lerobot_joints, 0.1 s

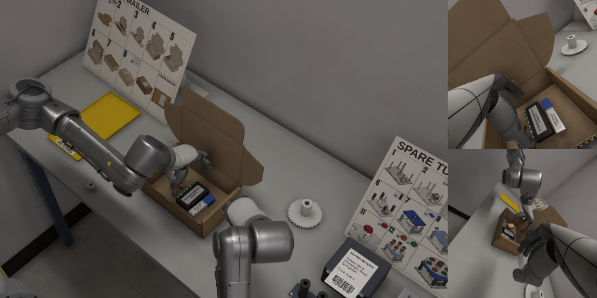R joints 21 38 -1 128 70 -89 -27, 565 -245 165, 25 9 -96, 34 93 17, 36, tips 14 25 134, 26 76 135, 7 77 135, -11 44 71. L joints 66 31 -80 108 30 -84 94, 638 -13 77, 3 0 -100, -100 1 -3, 91, tips 10 3 134, 26 -105 136, 7 -104 136, -11 -45 64. Torso joints 762. Base. Camera 61 -630 1202, 49 42 -76, 65 -76 0
{"right_j1.pos": 21.2, "right_j2.pos": 38.0, "right_j3.pos": -0.5, "right_j4.pos": 127.8, "right_j5.pos": 70.4, "right_j6.pos": -88.6, "right_j7.pos": -27.5, "right_grip.pos": 34, "right_thumb_x.pos": 14.3, "right_thumb_y.pos": 24.7, "right_thumb_z.pos": 134.0, "right_index_x.pos": 25.6, "right_index_y.pos": 76.3, "right_index_z.pos": 135.3, "right_middle_x.pos": 7.0, "right_middle_y.pos": 76.6, "right_middle_z.pos": 135.0, "right_ring_x.pos": -11.2, "right_ring_y.pos": 44.0, "right_ring_z.pos": 70.8, "left_j1.pos": 66.2, "left_j2.pos": 30.8, "left_j3.pos": -80.0, "left_j4.pos": 107.7, "left_j5.pos": 29.7, "left_j6.pos": -84.4, "left_j7.pos": 93.7, "left_grip.pos": 88, "left_thumb_x.pos": 9.8, "left_thumb_y.pos": 3.2, "left_thumb_z.pos": 133.9, "left_index_x.pos": 26.1, "left_index_y.pos": -104.5, "left_index_z.pos": 135.6, "left_middle_x.pos": 6.9, "left_middle_y.pos": -104.5, "left_middle_z.pos": 135.8, "left_ring_x.pos": -10.8, "left_ring_y.pos": -44.9, "left_ring_z.pos": 63.5, "t1.pos": 762.4, "forward.pos": 0.0, "left.pos": 0.0, "turn_left.pos": 0.0}

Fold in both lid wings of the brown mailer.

{"right_j1.pos": 21.2, "right_j2.pos": 37.9, "right_j3.pos": -0.6, "right_j4.pos": 127.8, "right_j5.pos": 70.3, "right_j6.pos": -88.5, "right_j7.pos": -27.5, "right_grip.pos": 34, "right_thumb_x.pos": 14.0, "right_thumb_y.pos": 24.9, "right_thumb_z.pos": 133.9, "right_index_x.pos": 25.6, "right_index_y.pos": 76.3, "right_index_z.pos": 135.2, "right_middle_x.pos": 7.0, "right_middle_y.pos": 76.4, "right_middle_z.pos": 135.2, "right_ring_x.pos": -11.2, "right_ring_y.pos": 43.9, "right_ring_z.pos": 70.4, "left_j1.pos": 68.2, "left_j2.pos": 31.7, "left_j3.pos": -78.0, "left_j4.pos": 109.7, "left_j5.pos": 32.7, "left_j6.pos": -86.7, "left_j7.pos": 93.0, "left_grip.pos": 89, "left_thumb_x.pos": 10.1, "left_thumb_y.pos": 3.3, "left_thumb_z.pos": 133.9, "left_index_x.pos": 26.1, "left_index_y.pos": -105.0, "left_index_z.pos": 135.6, "left_middle_x.pos": 6.8, "left_middle_y.pos": -105.2, "left_middle_z.pos": 135.8, "left_ring_x.pos": -10.8, "left_ring_y.pos": -43.9, "left_ring_z.pos": 69.5, "t1.pos": 762.9, "forward.pos": 0.0, "left.pos": 0.0, "turn_left.pos": 0.0}
